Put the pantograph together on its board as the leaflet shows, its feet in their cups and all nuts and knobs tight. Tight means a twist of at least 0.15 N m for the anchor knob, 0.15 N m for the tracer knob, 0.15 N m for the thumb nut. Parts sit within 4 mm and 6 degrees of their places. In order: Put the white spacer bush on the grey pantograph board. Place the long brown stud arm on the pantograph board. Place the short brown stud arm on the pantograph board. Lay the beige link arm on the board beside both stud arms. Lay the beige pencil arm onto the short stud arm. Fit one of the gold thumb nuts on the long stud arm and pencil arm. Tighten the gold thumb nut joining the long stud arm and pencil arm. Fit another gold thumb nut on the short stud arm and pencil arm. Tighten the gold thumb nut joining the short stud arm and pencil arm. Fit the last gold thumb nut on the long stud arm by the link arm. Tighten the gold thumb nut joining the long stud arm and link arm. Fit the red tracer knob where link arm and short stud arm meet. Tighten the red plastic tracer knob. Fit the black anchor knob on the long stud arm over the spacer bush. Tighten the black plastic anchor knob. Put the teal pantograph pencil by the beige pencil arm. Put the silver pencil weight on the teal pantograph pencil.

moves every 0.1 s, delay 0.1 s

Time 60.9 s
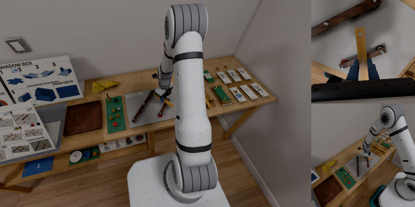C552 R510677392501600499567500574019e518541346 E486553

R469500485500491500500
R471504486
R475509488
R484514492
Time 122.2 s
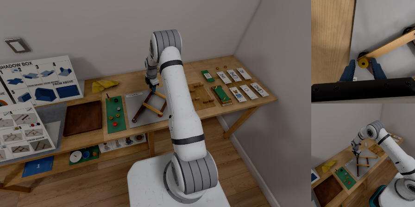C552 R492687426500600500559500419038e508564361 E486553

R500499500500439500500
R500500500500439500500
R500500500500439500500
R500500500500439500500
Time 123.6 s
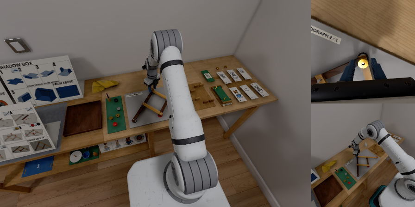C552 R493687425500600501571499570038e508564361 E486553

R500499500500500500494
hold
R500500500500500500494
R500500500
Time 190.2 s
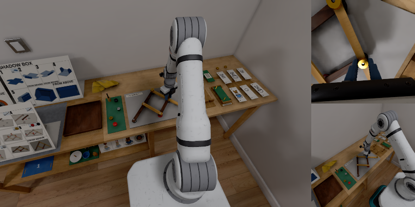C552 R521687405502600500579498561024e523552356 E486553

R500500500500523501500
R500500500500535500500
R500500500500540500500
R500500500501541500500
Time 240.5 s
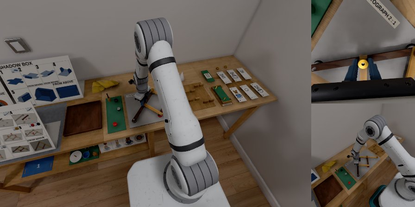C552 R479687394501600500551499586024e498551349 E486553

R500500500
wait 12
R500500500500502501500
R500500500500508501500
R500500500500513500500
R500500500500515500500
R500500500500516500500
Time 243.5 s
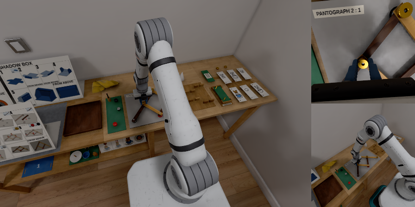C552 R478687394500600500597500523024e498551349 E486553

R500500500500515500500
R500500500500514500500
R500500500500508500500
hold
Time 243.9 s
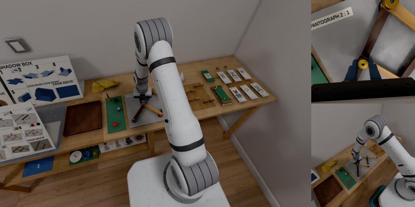C552 R478687394500600499600500501024e498551349 E486553

hold
R500500500500505500500
R500500500500520500500
R500500500500534500500
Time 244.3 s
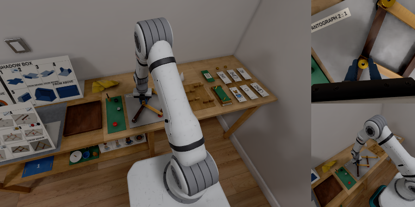C552 R478687394500600499600500496024e498551349 E486553

R500500500500540501500
R500500500500541501500
R500500500500541500500
R500500500500541500500
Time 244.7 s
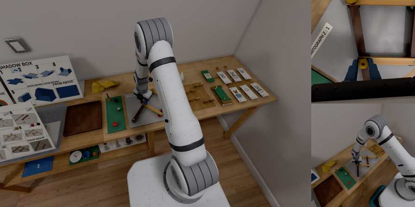C552 R478687395499600499583500445024e498551349 E486553

R500500499500541500500
R500500499500541500500
R500500500500540500500
R500500500500540500500
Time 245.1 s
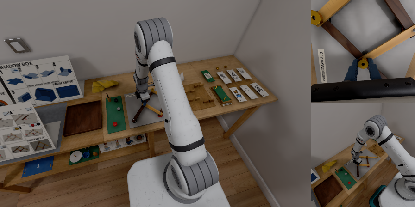C552 R479687395499600500537500407024e498551349 E486553

R500500500500541500500
R500500500500541500500
R500500500500541501500
R500500500500541501500
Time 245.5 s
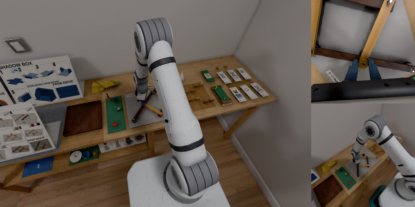C552 R479687396499600500478500402024e498551349 E486553

R500500500500536500500
R500500500500521500500
hold
hold
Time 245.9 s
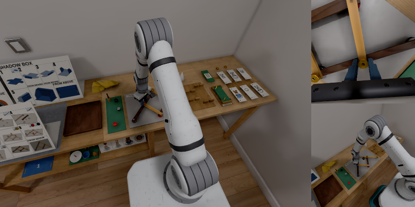C552 R480687396499600501435500424024e498551349 E486553

R500500500500500500514
hold
hold
hold
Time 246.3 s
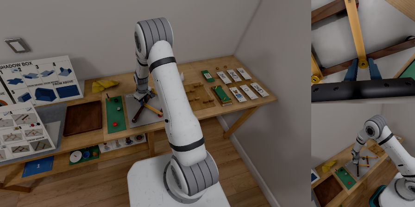C552 R480687396499600501434500425030e498551349 E486553

hold
hold
R500500500500493500500
R500500500500470500500
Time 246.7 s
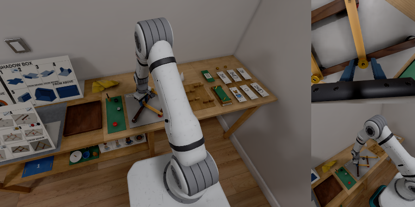C552 R480687396499600501435500424038e498551349 E486553

R500499499500449500500
R500499499500441500500
R500500500500440500500
R500500501500439500500
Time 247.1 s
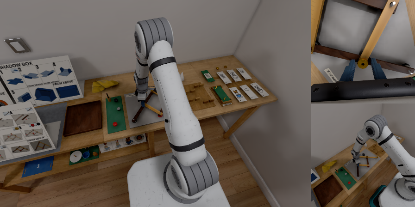C552 R479687396499600500502500400038e498551349 E486553

R501500500500439500500
R501500499500439500500
R500500499500439500500
R500500500500439500500
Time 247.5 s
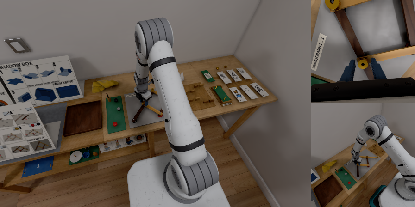C552 R478687395499600499579500439038e498551349 E486553

R500499500500439500500
R500499500500440500500
R500500500501440500500
R500500500501439500500
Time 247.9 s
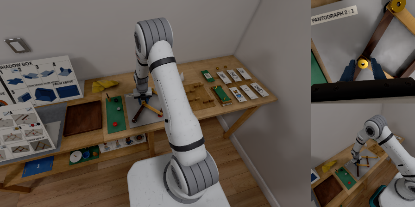C552 R478687394500600499597500524038e498551349 E486553

R500500500500446500500
R500499500500469499500
R500500500
R500500499500499500500
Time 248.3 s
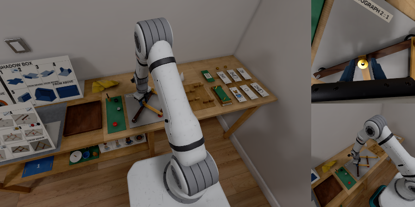C552 R479687394501600500566499575038e498551349 E486553

hold
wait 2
R500500500500500500494
hold
hold
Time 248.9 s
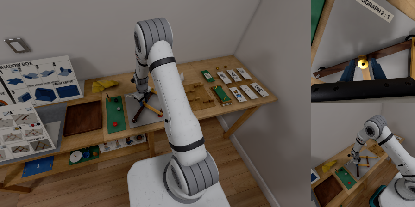C552 R479687394501600500565499576038e498551349 E486553

R500499500
R500499500500500500494
hold
R500500500500500500494
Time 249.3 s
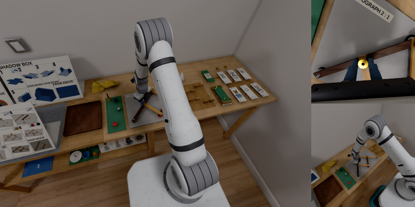C552 R479687394501600500565499576026e498551349 E486553

hold
hold
hold
R500500500500500500494
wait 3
R500500500500505500500
R500500500500520500500
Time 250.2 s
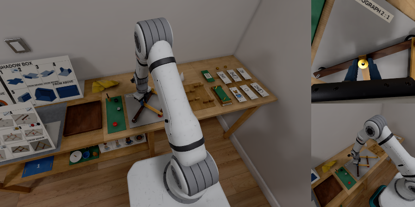C552 R479687394501600500566499575024e498551349 E486553

R500500500500534500500
R500500500500539500500
R500500500500540500500
R500500500500541500500
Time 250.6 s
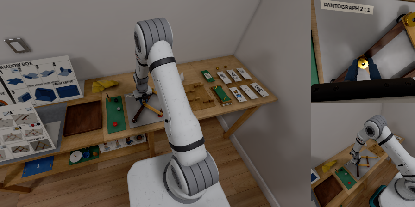C552 R479687394501600499593499536024e498551349 E486553

R500500500500541500500
R500500500500540500500
R500500500500540500500
R500500500500540500500
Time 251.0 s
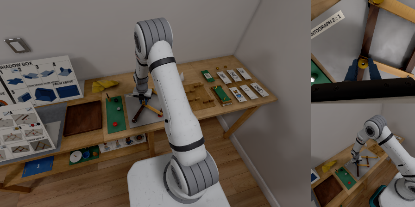C552 R478687395500600499597499477024e498551349 E486553

R500500500500540500500
R500500500500541500500
R500500500500541500500
R500500500500540500500
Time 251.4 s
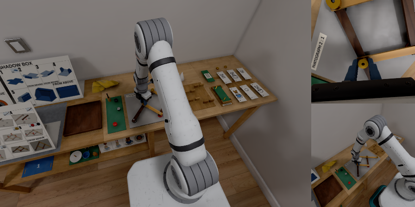C552 R478687395500600499567499426024e498551349 E486553

R500500500500540500500
R500500500500540500500
R500500500500540500500
R500500500500541500500
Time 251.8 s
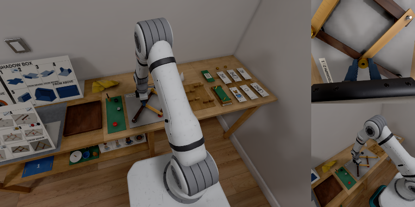C552 R479687396499600499514499401024e498551349 E486553

R500500500500541500500
R500500500500540500500
R500500500500540500500
R500500500500535500500
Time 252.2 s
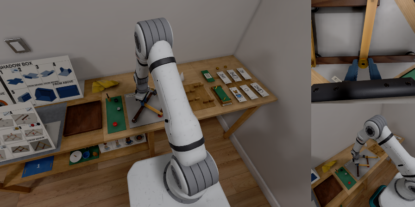C552 R479687396499600500456499410024e498551349 E486553

R500500500500521500500
hold
hold
R500500500500500500515
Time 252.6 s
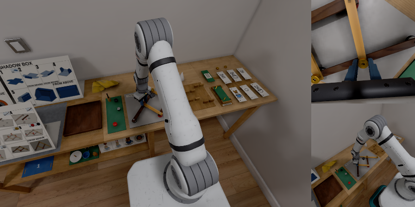C552 R480687396499600500434499425024e498551349 E486553

R500500500500500500514
hold
hold
hold
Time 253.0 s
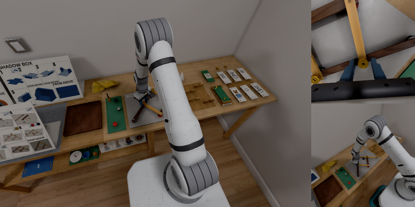C552 R480687396499600500434499425038e498551349 E486553

hold
R500500500500493500500
R500500500500470500500
R500499499500449500500
R501499499500441500500
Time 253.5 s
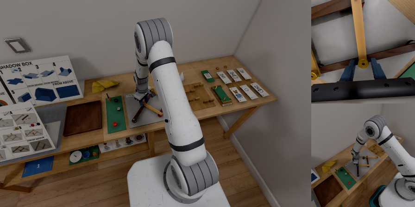C552 R479687396499600500449499414038e498551349 E486553

R501500500500440500500
R500500500500439500500
R500500500500439500500
R500499500500439500500
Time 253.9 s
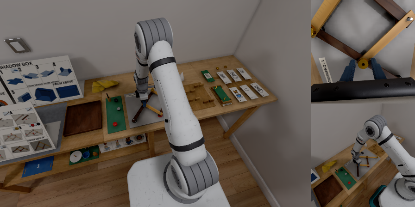C552 R479687396499600499535499406038e498551349 E486553

R500500500500439500500
R500500500500439500500
R500500499500440500500
R500499500500440500500
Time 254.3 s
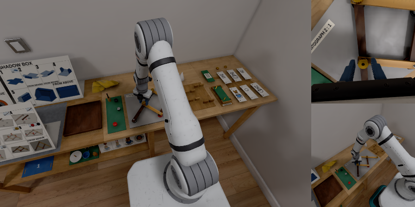C552 R478687395500600499595500469038e498551349 E486553

R500499500501439500500
R500500500501439500500
R500500500500447500500
R500500500500469499500
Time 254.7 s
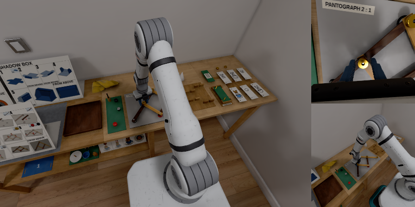C552 R479687394500600500584499555038e498551349 E486553

hold
R500500500500499500500
hold
hold
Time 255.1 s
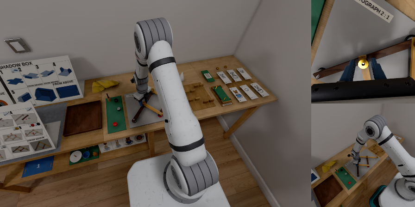C552 R479687394501600500566499575038e498551349 E486553

R500500500500500500500
hold
hold
R500499500500500500494
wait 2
R500500499500500500494
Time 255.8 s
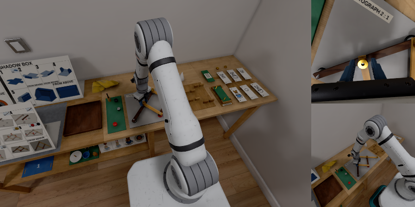C552 R479687394501600500566499575034e498551349 E486553

R500500499500500500494
R500500500500500500494
R500500500500500500494
hold
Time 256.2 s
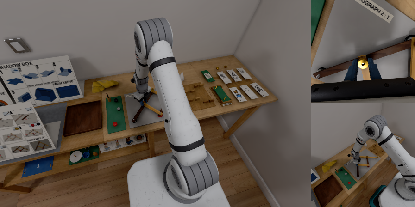C552 R479687394501600500566499575024e498551349 E486553

hold
R500500500500500500494
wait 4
R500500500500505500500
R500500500500520500500
R500500500500534500500
R500500500500539500500
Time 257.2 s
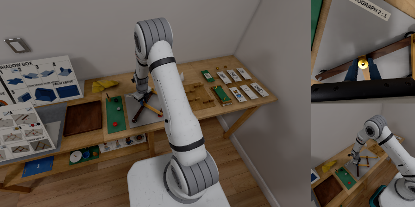C552 R479687394501600500575499567024e498551349 E486553

R500500500500540500500
R500500500500540500500
R500500500500540500500
R500500500500541500500
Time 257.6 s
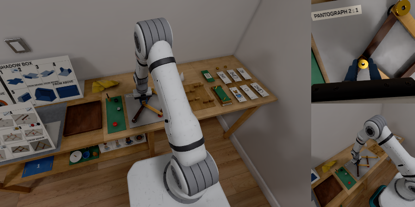C552 R478687394501600499599499514024e498551349 E486553

R500500500500541500500
R500500500500540500500
R500500500500540500500
R500500500500540500500
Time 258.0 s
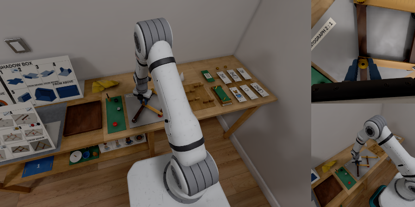C552 R478687395500600499590499456024e498551349 E486553

R500500500500540500500
R500500500500541500500
R500500500500541500500
R500500500500540500500
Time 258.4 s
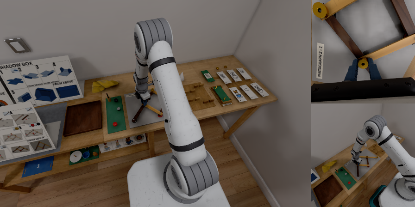C552 R478687395500600499549499413024e498551349 E486553

R500500500500540500500
R500500500500541500500
R500500500500541500500
R500500500500540500500
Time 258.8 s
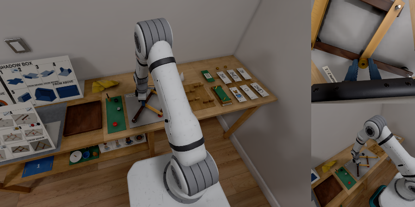C552 R479687396499600499491499400024e498551349 E486553

R500500500500540500500
R500500500500535500500
R500500500500521500500
hold
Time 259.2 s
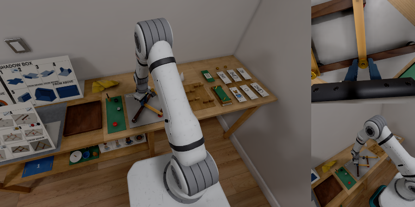C552 R480687396499600500439499421024e498551349 E486553

hold
R500500500500500500514
hold
hold
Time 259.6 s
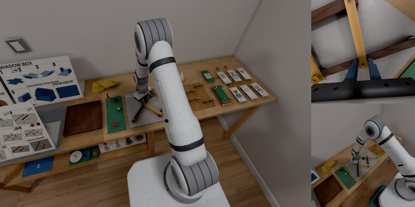C552 R480687396499600500434499425024e498551349 E486553

hold
hold
hold
R500500500500493500500
R500500500500470500500
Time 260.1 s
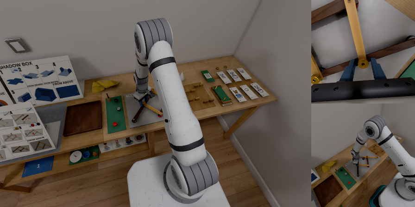C552 R480687396499600500434499425038e498551349 E486553

R500499499500449500500
R500499499500441500500
R501500500500440500500
R501500500500439500500
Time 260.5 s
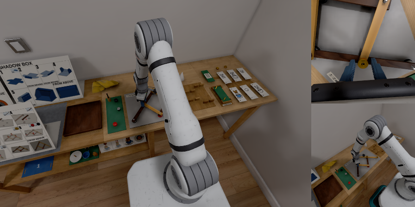C552 R479687396499600499490499401038e498551349 E486553

R500500500500439500500
R500499500500439500500
R500500500500439500500
R500500500500439500500
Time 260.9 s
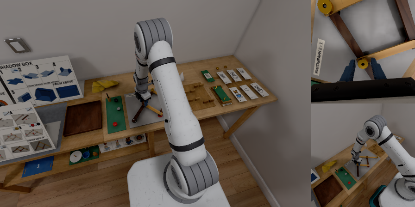C552 R478687395500600499572499430038e498551349 E486553

R500500500500439500500
R499499500501440500500
R500500500501440500500
R500500500500439500500
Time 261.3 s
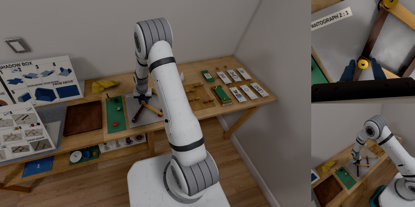C552 R478687394500600500599500512038e498551349 E486553

R500500500500446499500
R500499500500469500500
R500499500500490500500
hold
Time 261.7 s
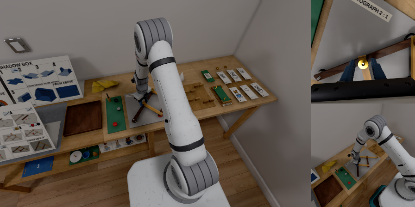C552 R479687394501600501567499575038e498551349 E486553

hold
hold
R500500500500500500494
hold
hold
